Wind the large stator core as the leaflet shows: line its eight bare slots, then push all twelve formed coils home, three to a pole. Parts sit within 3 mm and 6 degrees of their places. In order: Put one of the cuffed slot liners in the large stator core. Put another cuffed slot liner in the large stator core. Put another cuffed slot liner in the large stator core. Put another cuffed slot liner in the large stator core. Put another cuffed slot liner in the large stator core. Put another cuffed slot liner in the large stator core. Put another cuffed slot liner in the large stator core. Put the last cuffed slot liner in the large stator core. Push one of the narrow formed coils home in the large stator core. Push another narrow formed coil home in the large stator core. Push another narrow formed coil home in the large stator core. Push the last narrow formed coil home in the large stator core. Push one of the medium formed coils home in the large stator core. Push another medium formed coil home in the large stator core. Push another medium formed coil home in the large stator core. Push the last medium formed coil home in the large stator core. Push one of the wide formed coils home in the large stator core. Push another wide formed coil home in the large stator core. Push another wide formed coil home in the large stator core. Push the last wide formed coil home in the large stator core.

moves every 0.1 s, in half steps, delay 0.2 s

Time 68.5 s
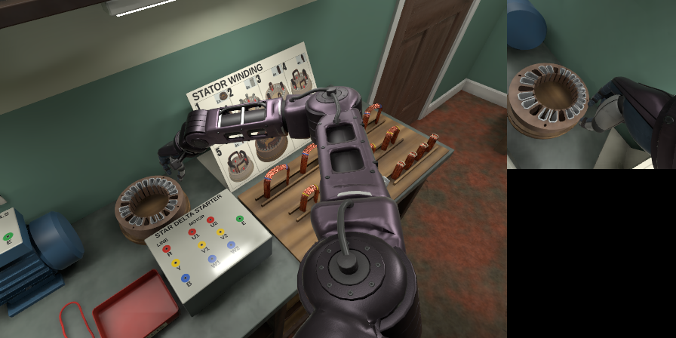C548 R446634371493600494417498556014t513521605i513558606m505536562r492533555l482532550e530575346

R577482469507472492500
R576494478502468497500
R576500483498466499500
R576500483498466499500
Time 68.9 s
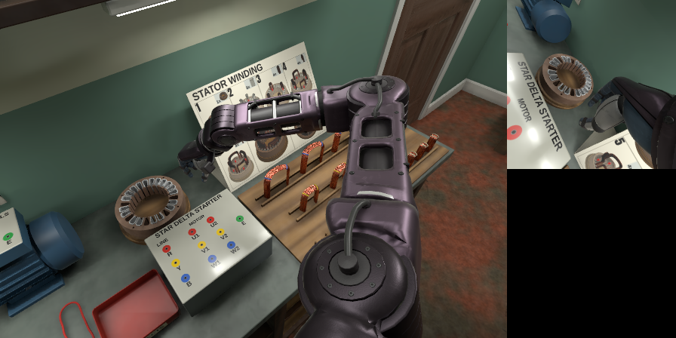C548 R462629365500600500408500540014t513521605i513558606m505536562r492533555l482532550e545569343

R577500481500466500500e559480468
R578502479500466500500
R579500482498466499500
R576500483498466499500
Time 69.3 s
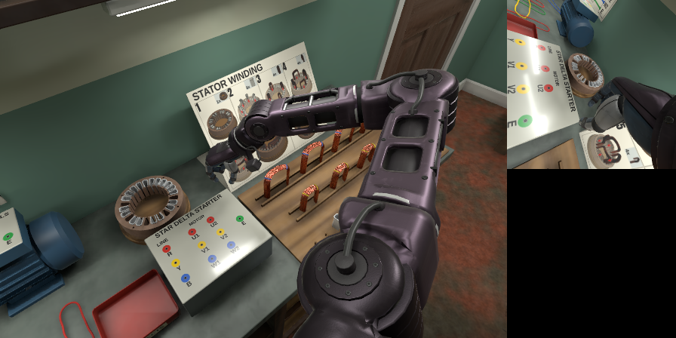C548 R478629362500600500401500516014t513521605i513558606m505536562r492533555l482532550e558564337

R576500483500466500500
R576498483500466500500e542504465
R576498483498468499500
R576498483498468499500
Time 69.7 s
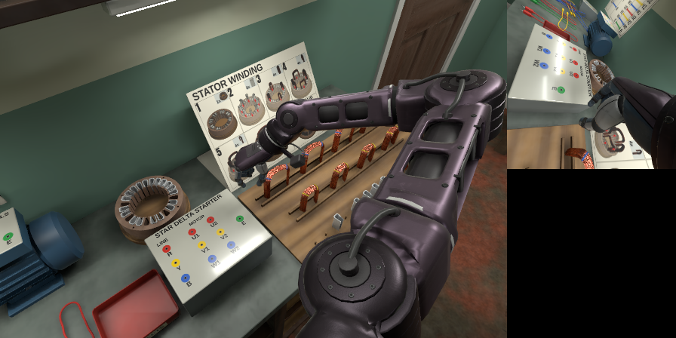C548 R495629358501600501400501492014t513521605i513558606m505536562r492533555l482532550e568561330

R578500484498466499500
R578502484498466499500
R576508483500470500500
R577514481501474498500
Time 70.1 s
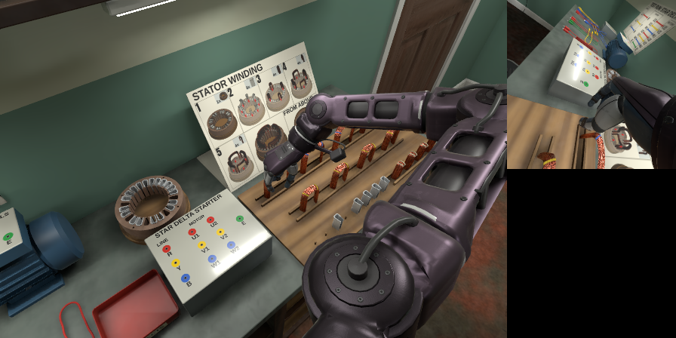C548 R511629355500600500405500468014t513521605i513558606m505536562r492533555l482532550e576562322

R581524479499476497500
R582530480499480497500
R581532481498482499500
R579532482498482499500
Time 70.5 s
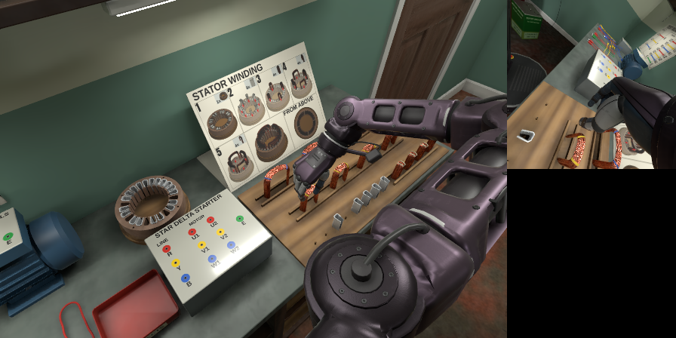C548 R528633351500600500413500451014t513521605i513558606m505536562r492533555l482532550e581562316

R565540485501484498500
R547546488501490498500
R523544493
R505536499
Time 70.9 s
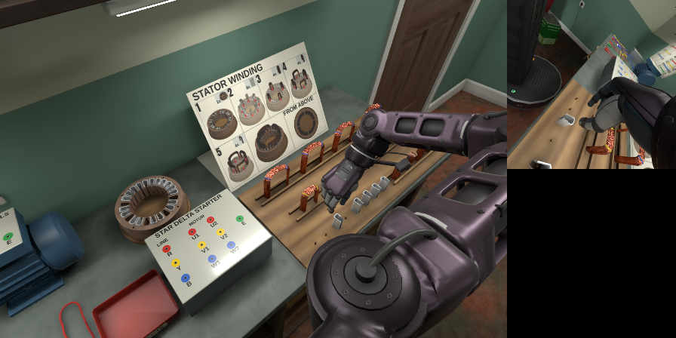C548 R542640348500600500419500442014t513521605i513558606m505536562r492533555l482532550e585564311

R498520499
hold
hold
hold
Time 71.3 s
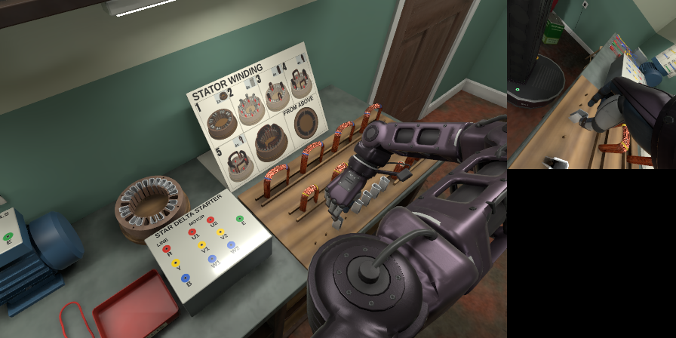C548 R545647347500600500420500440014t513521605i513558606m505536562r492533555l482532550e584567312

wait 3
R496500500
R495500501
hold
hold
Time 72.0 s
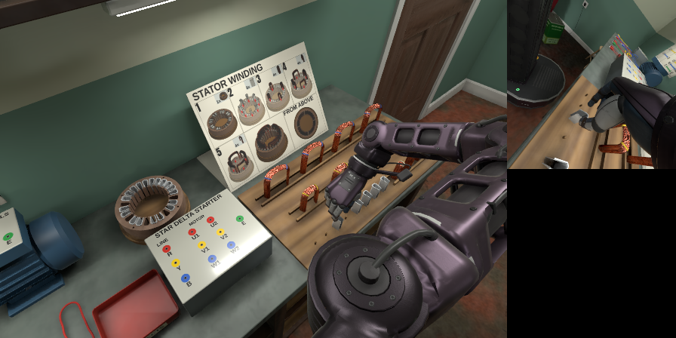C548 R545647347500600500420500440014t513521605i513558606m505536562r492533555l482532550e584567312

hold
R497500498500498500500
hold
hold
hold
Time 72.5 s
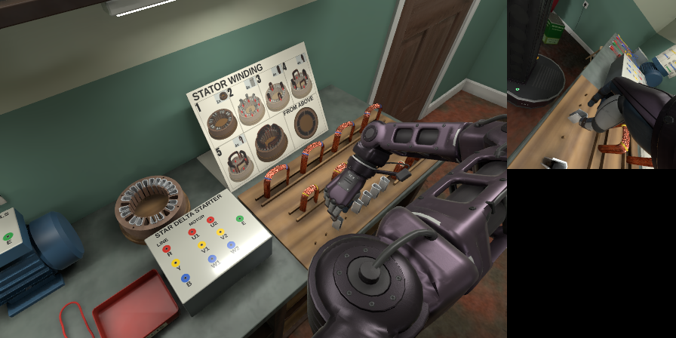C548 R545647347500600500420500440014t513521605i513558606m505536562r492533555l482532550e584567312

hold
R497504501
R499510502
R499514502
R499514502
R497514501
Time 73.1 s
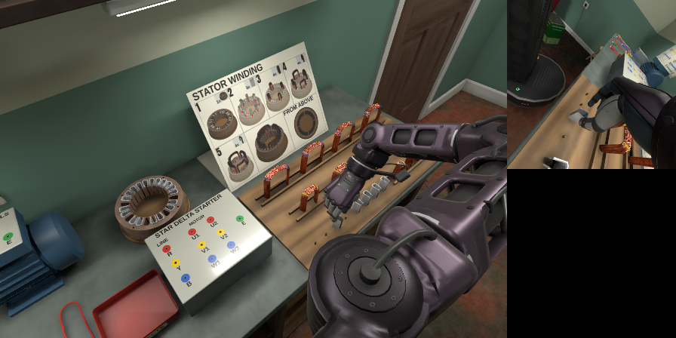C548 R545649347500600500420500439014t513521605i513558606m505536562r492533555l482532550e583568313

R497514498
R497510498
R498506499
hold
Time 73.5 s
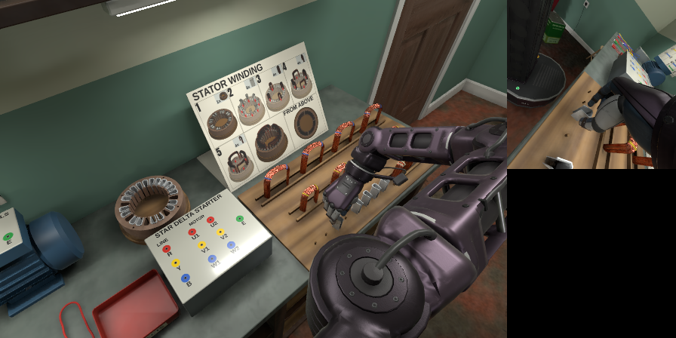C548 R545652347500600500420500440014t513521605i513558606m505536562r492533555l482532550e583570314

hold
Rt500506500i500494500
hold
Rt500506500i500493500
Rt500506500i501493500
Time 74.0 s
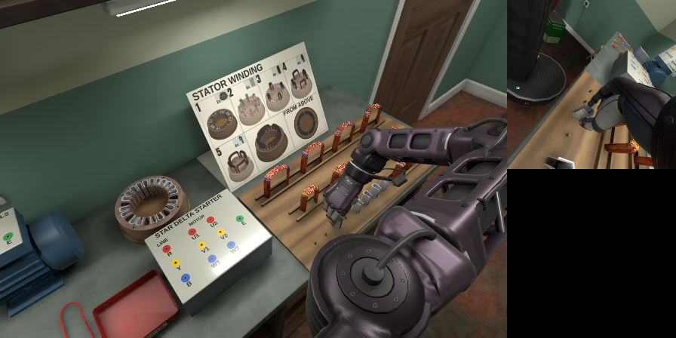C548 R545653348500600500420500440013t513521605i513558606m505536562r492533555l482532550e582570314

Rt500506500i501493500
Rt500502499i501496499
Rt501506497i501493497m500500499
Rt501507497i501493497m500500497r500500498l500500498
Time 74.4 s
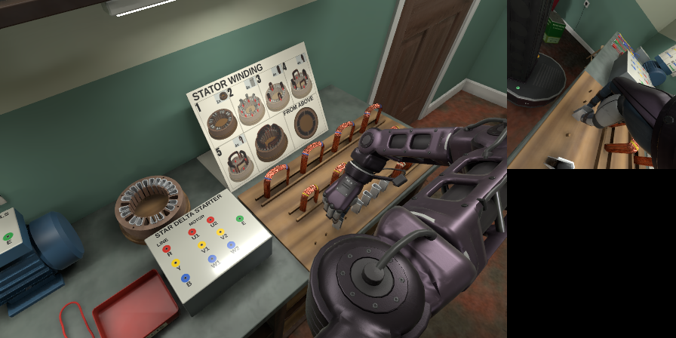C548 R545653348500600500420500440003t513528605i513550607m505536562r492533555l482532550e582570314

Rt501509498i501493498
Rm500500497r500500497
Rt501507498m500500497l501500498
hold
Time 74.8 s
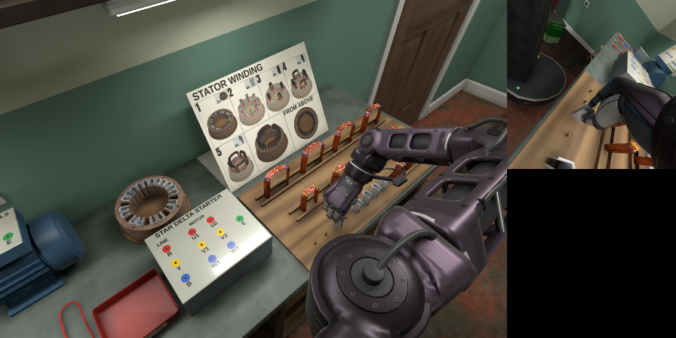C548 R545653348500600500420500440002t513528604i514548605m505536561r492533554l482532549e582570314

Ri501492497m500500498r500501498l500501498
R497496498
R498480499
R497460498
R487442499500506500500
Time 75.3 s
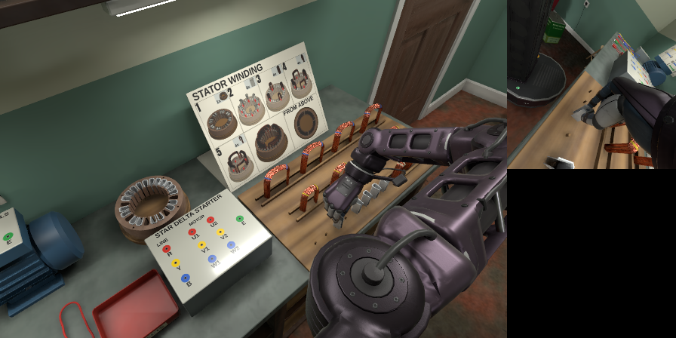C548 R545652348500600500420500440001t513528604i514548606m505536557r492534551l482533546e583570314

R470430503500512500500
R453430509500516500500
R440436515500520500500
R437440516500524500500
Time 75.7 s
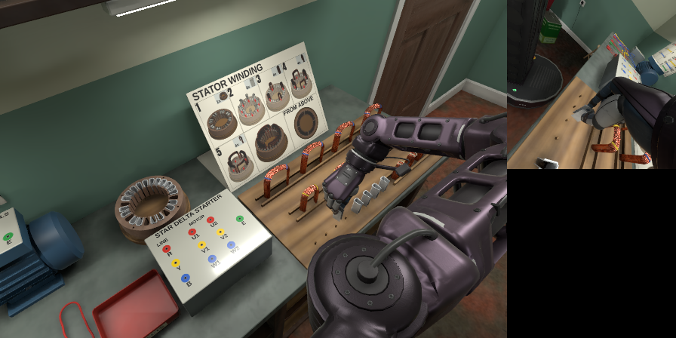C548 R543643348500600500419501442001t513528604i513548605m505536557r492534550l482533546e585565311

R439446512500524500500
R443464510500528500500
R445484509500534500500
R447496510500536500500
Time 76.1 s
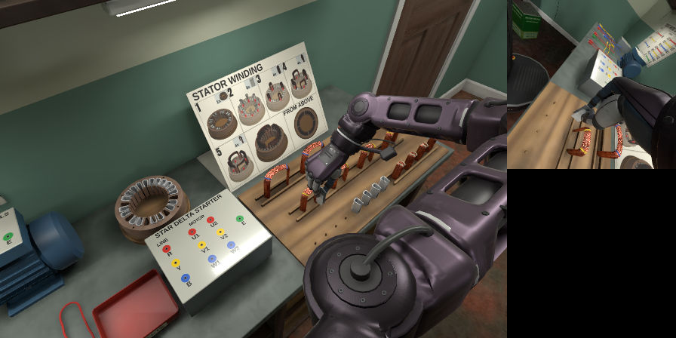C548 R530628351501600500410501457001t513528604i513548605m505536557r492534550l482533546e584560312

R448498509502536501500
R448498509502536501500
R448500509500534500500
R447500510500534500500
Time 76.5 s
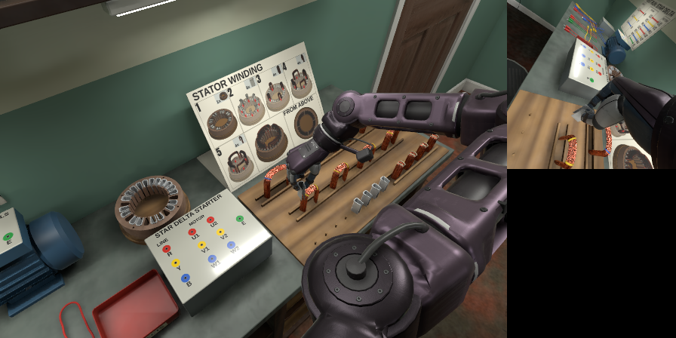C548 R520626353502600500402502481001t513528604i513548605m505536557r492534550l482533546e582558314

R448500513502536501500
R449500511502536501500
R450500510500536500500
R448500509500536500500
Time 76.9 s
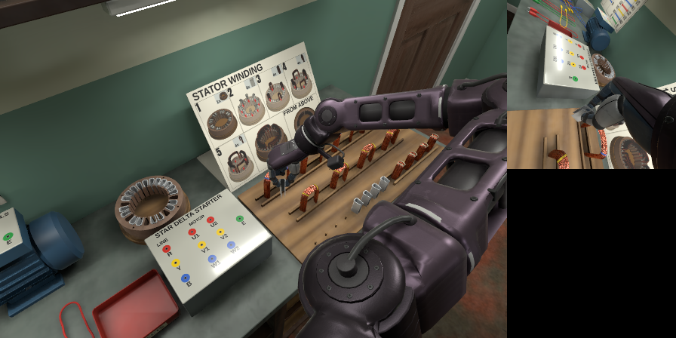C548 R511626355502600500400502503001t513528604i513548605m505536557r492534550l482533546e578554318

R445500509500536500500
R446502505500534500500
R447502503499534502500
R449500504501536503500
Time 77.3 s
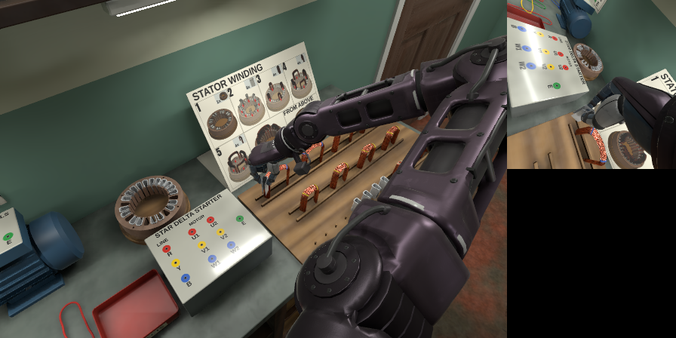C548 R499627358502600500405502532001t513528604i513548605m505536557r492534550l482533546e569546325

R449498507502536501500
R450498510502536501500
R450498510502536501500
R448498509500538500500
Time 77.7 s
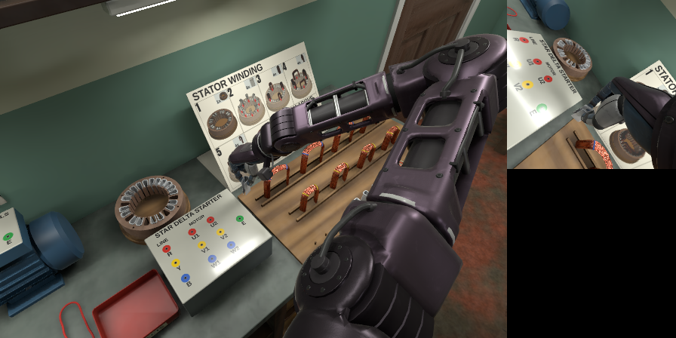C548 R489627359501600499416502554001t513528604i513548605m505536557r492534550l482533546e564551331

R446498507500536500500
R448500506501536498500
R448500506501536498500
R448498506502536501500
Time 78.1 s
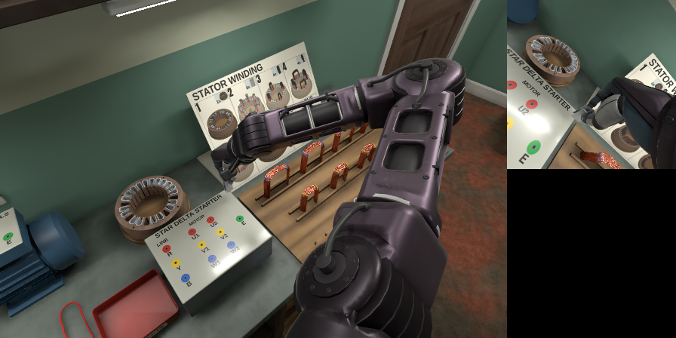C548 R478627361501600499433501574001t513528604i513548605m505536557r492534550l482533546e557561337

R449498507502536501500
R452500506501532498500
R453502504500530500500
R456504499501524498500
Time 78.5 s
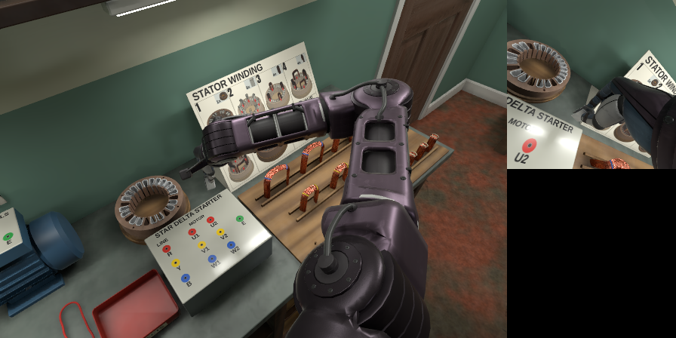C548 R468626362500600499455501589001t513528604i513548605m505536557r492534550l482533546e545572343

R464504497503516495500
R471502501504510493500
R476502502505510491500
R477506500505510491500
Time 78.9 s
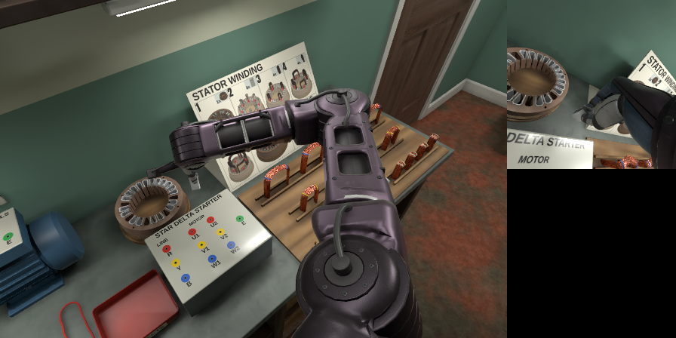C548 R458627363502600499472501596001t513528604i514548605m505536557r492534550l482533546e531575346

R467506501506510490500
R451514501508514484500
R435518503511516478500e360442481
R435522503512516477500e363462469
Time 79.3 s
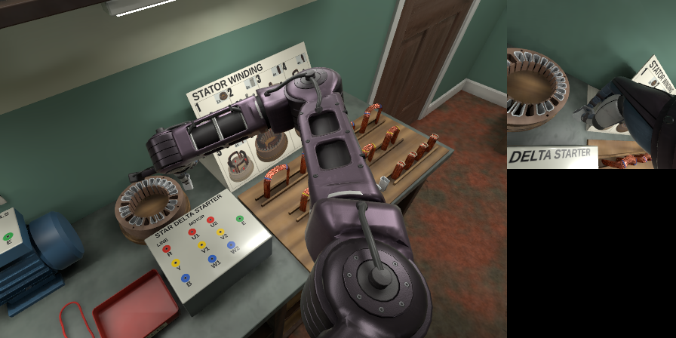C548 R453629363508600502479500598001t513528604i514548605m505536557r492534550l482533546e519566348

R448526501509512482500e391488467
R475530499505508491500
R496526500e473508491
R504518498
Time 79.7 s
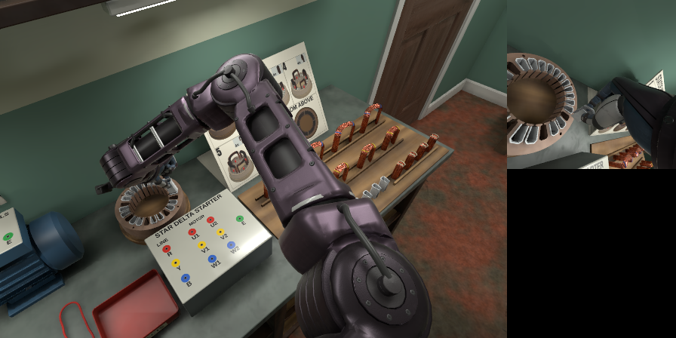C548 R441633364524597507489495599001t513528604i514548605m505536557r492534550l482533546e492559342

R502502497500498500500
R500498496
hold
hold
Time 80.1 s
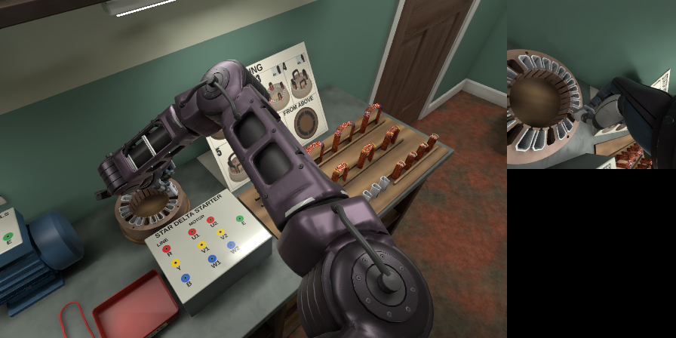C548 R440637365525597508490495599001t513528604i514548605m505536557r492534550l482533546e489560341

hold
Rt502507498i501494498m500501499r500501499l500501499
hold
R504498498
hold
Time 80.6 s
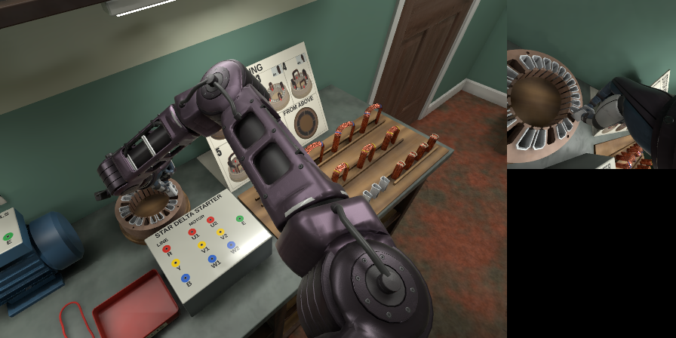C548 R440637364525597508490495599001t514528604i514548605m505537556r492535550l482534545e489560341

R502498497
hold
hold
hold
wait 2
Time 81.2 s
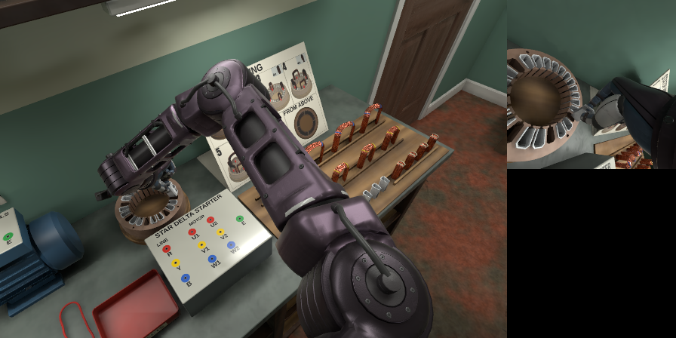C548 R440637364525597508490495599002t514528604i514548605m505537556r492535549l482534545e489560341

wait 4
R501500498500496500500
R499502497497484498500
R499504497494476494500
R499504497t500507498
R499504497498494499500
R499504497
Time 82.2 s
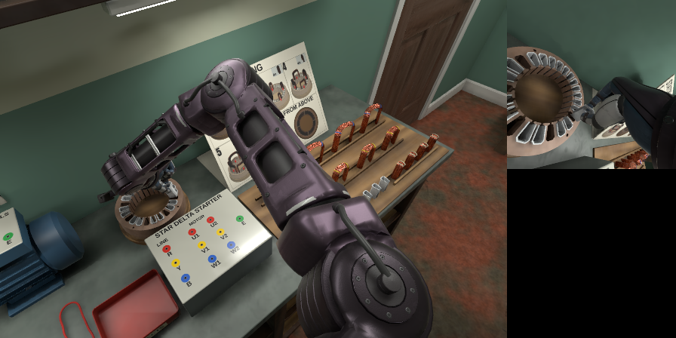C548 R440638364526596508480497598002t514528604i514548605m505537556r492535549l482534545e490560342

hold
R499500497
R499500497
R499502497
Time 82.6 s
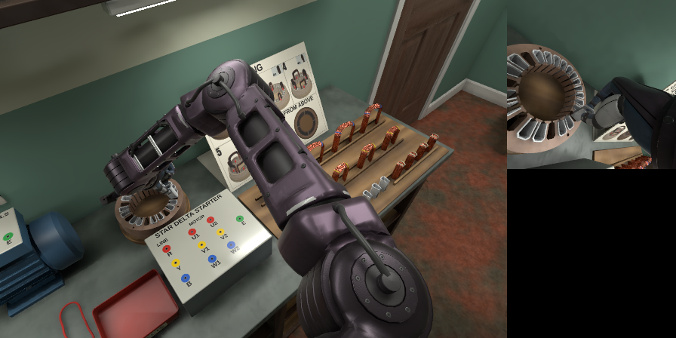C548 R440639364526596508478498597002t514529604i514548605m505537556r492535549l482534545e491560342

R499502497
R499502497501500503500
R501500498500500507500
R504498498498500511500
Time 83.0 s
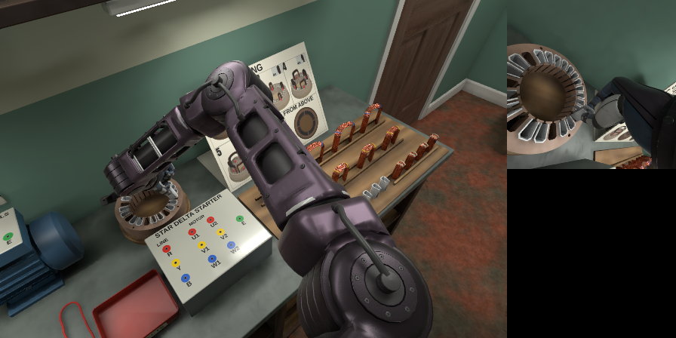C548 R440640364526596508478498597002t514529604i514548605m505537556r492535549l482534545e490561342

R505498499497500512500
R507500500499500513500
R507502500499500513500
R507502497500500512500
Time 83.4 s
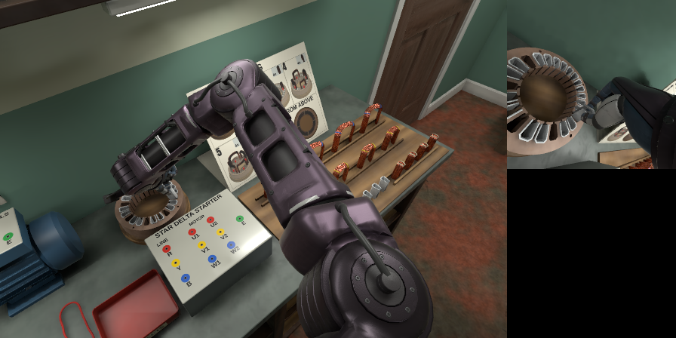C548 R440640364519598507478498598002t514529604i514548605m505537556r492535549l482534545e493561343

R507504497498500511500
R507506497497500512500
R507506500499500513500
R505506499500500512500e526514507
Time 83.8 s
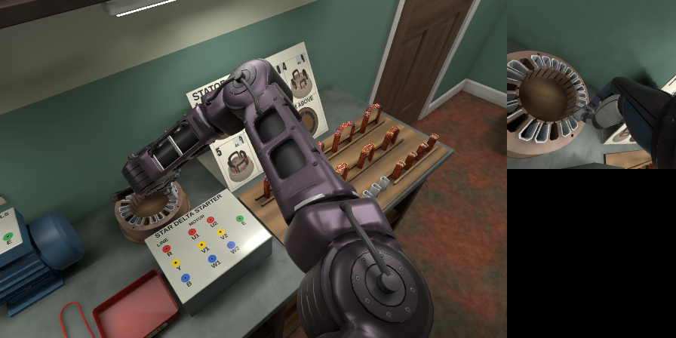C548 R441641364510599506478497598002t514529604i514548605m505537556r492535549l482534545e498562345

R505506496499500509500
R504506498499500506500e520518505
R503506499499500506500
R503508499
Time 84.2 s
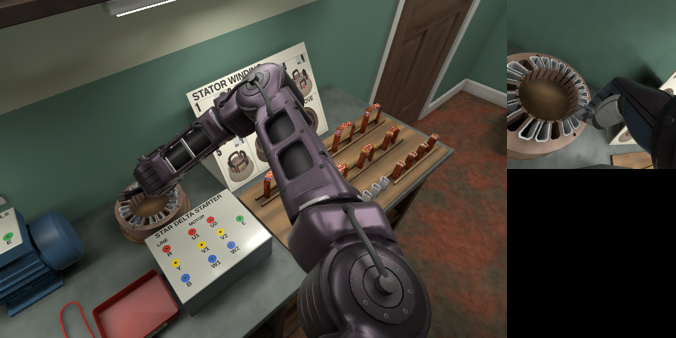C548 R442643364502600505479496598002t514529604i514548605m505537556r492535549l482534545e503564346

R501508498e504514500
R501508498
R501506498
R501504498
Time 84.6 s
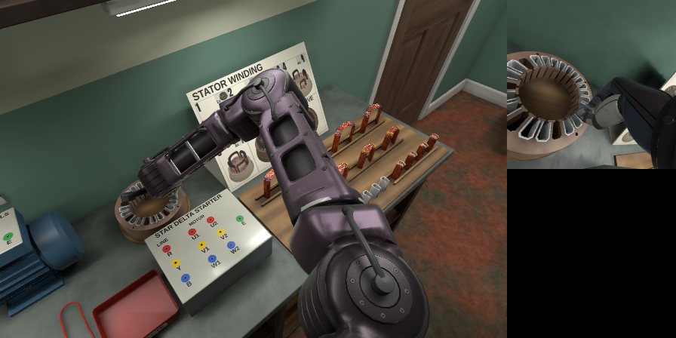C548 R442645365500600504479496598001t514529604i514548605m505537556r492535549l482534545e505567346

R501506498
R501504498t499507498i501493498
hold
hold
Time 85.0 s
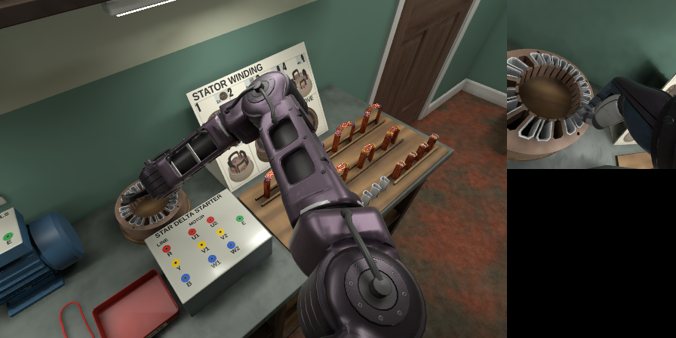C548 R442646365500600504479496598001t514529604i514548605m505537556r492535549l482534545e505568346

Rt499504499i500496499
Rt500501500i500499500
Rt500498500i500501500
Rt500496500i500503500
Rt500493500i500508500m500500501r500500501l500500501
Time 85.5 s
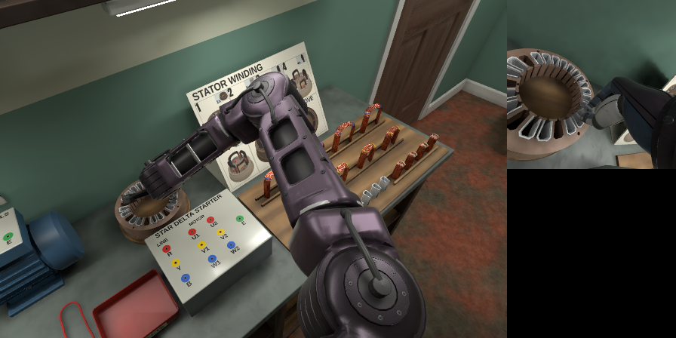C548 R442646365500600504479496598003t514528604i513549606m505537556r492535549l482534545e505568346

Rt499492500i499509499m500500502r500499502
Rt499496500r500499504l500500502
Rt499499500i499503500m500500502r500499504l500499504
Rm500500502r500500504l501498503
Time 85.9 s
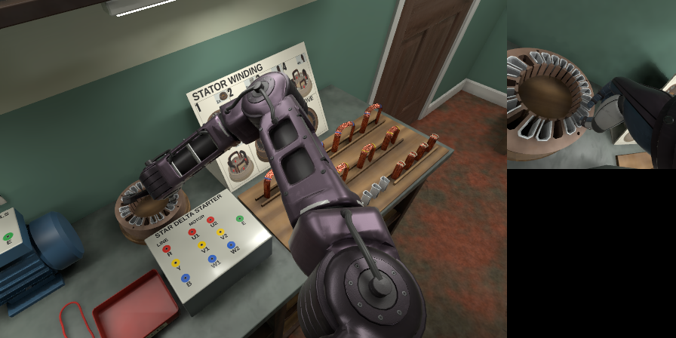C548 R442646365500600504479496598014t514521605i513556605m505537557r492534551l482534545e505568346

Rl500499503
Ri500499500m500500502
Rl500500501
Rm500500502
hold
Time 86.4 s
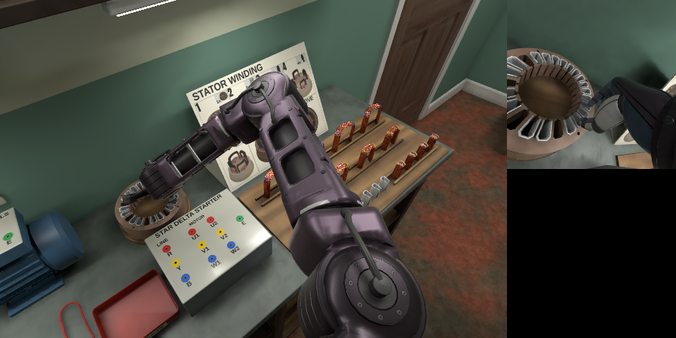C548 R442646365500600504479496598014t513521605i512558606m506537560r492534555l482533550e505568346

hold
R499478497m500500501
R504458500
R528452503500498500500
R555458505498496499500
R576464509496494500500
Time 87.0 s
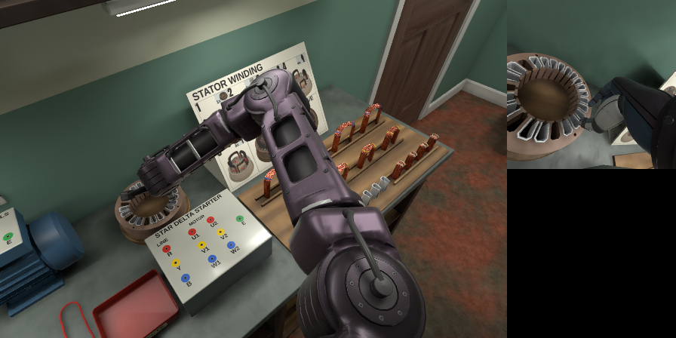C548 R443642365500600504479496598014t513521605i512558606m506537562r492534555l482533550e506567347

R584470508496494500500
R589472511496492500500
R590474514
R588478513498498499500
